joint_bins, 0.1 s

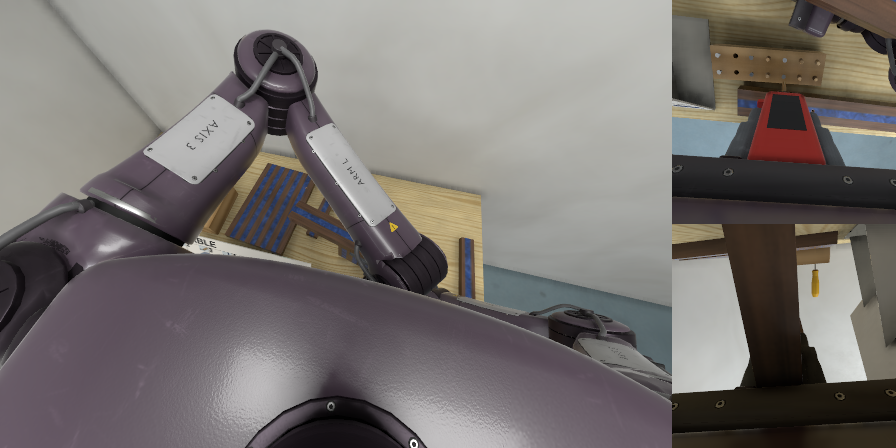R joints 30 36 -105 74 35 42 48, 355 13 111, 25 97 1, -97 25 0, 22. L joints 93 -9 -110 122 -71 -9 40, 195 -48 229, 0 0 -100, 3 -100 0, 42. Torso joints 820. Base. Camera 114 13 790, 42 11 -90, 25 -97 0

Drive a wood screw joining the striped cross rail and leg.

128 128 128 128 128 128 128 0 128 129 127 129 128 127 128 74 128 128 128 128
